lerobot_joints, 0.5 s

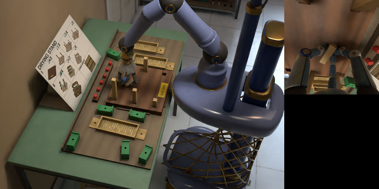R joints -21 33 -9 118 10 30 21, 454 93 59, 0 0 -100, 96 -27 0, 14, tips 0 -21 147, 8 10 142, -7 10 142. Torso joints 529. Base. Camera -87 1312 1420, 24 -63 -74, -93 -36 0
{"j1.pos": -21.0, "j2.pos": 32.9, "j3.pos": -9.1, "j4.pos": 117.6, "j5.pos": 9.6, "j6.pos": 30.3, "j7.pos": 20.9, "grip.pos": 10, "thumb_x.pos": 0.0, "thumb_y.pos": -20.7, "thumb_z.pos": 146.7, "index_x.pos": 7.9, "index_y.pos": 9.6, "index_z.pos": 142.4, "middle_x.pos": -7.3, "middle_y.pos": 9.6, "middle_z.pos": 142.3, "t1.pos": 528.5, "forward.pos": 0.0, "left.pos": 0.0, "turn_left.pos": 0.0}

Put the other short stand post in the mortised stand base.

{"j1.pos": -14.1, "j2.pos": 27.0, "j3.pos": -5.3, "j4.pos": 118.4, "j5.pos": 13.0, "j6.pos": 35.3, "j7.pos": 13.2, "grip.pos": 0, "thumb_x.pos": 0.0, "thumb_y.pos": -2.8, "thumb_z.pos": 138.6, "index_x.pos": -1.1, "index_y.pos": -0.3, "index_z.pos": 136.3, "middle_x.pos": 1.6, "middle_y.pos": -0.3, "middle_z.pos": 136.2, "t1.pos": 528.6, "forward.pos": 0.0, "left.pos": -0.1, "turn_left.pos": 0.0}
